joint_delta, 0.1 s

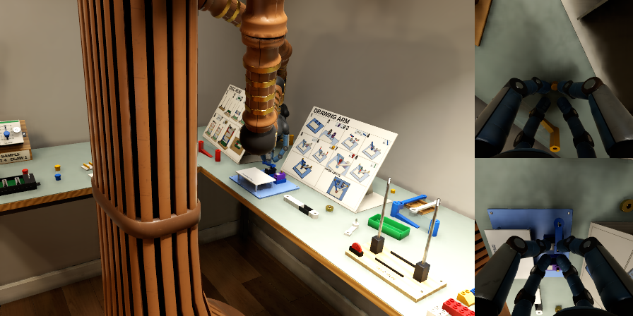R joints -50 14 7 91 -2 -105 92, 485 149 87, 0 -1 -100, 65 -76 1, 21, tips 0 -20 179, 20 0 179, 0 20 179, -20 0 179. L joints -10 70 117 53 91 57 135, 762 437 44, 0 0 -100, -100 -5 0, 24, tips 0 22 179, 22 0 179, 0 -22 179, -22 0 179. Torso joints 528. Base. Camera -525 -964 652, 57 74 -36, 80 -59 4

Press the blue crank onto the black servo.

R507477505519508503489499t500500500i500500500m500499500r500500500 L501499500498500500500501t500500500i500500500m500500500r500500500 B500500500
